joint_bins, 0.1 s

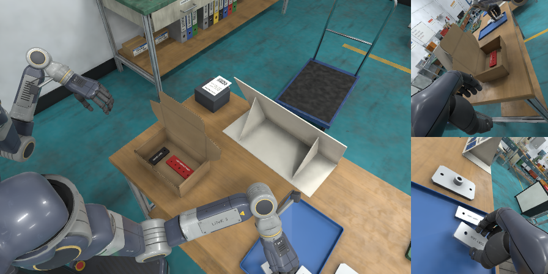R joints 18 28 13 78 -43 -92 67, 423 -515 901, -1 -2 -100, -26 -96 2, 30, tips 15 24 124, 21 69 125, 4 69 125, -13 69 122, -27 67 109. L joints 83 24 -52 115 73 -108 -60, 359 254 1016, 14 -12 -98, -43 89 -17, 60, tips 15 -9 125, 21 -84 125, 4 -84 126, -12 -85 122, -27 -87 109. Torso joints 660. Base. Camera 150 -492 1708, 44 43 -79, 69 -72 0

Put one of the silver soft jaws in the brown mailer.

125 123 126 140 131 126 118 40 128 128 128 128 128 128 128 128 128 128 128 128 128 128 128 128 128 128 128 128 128 128 159 128 128 128 128 128 128 128 128 128 128 128 128 128 128 128 128 128 128 128
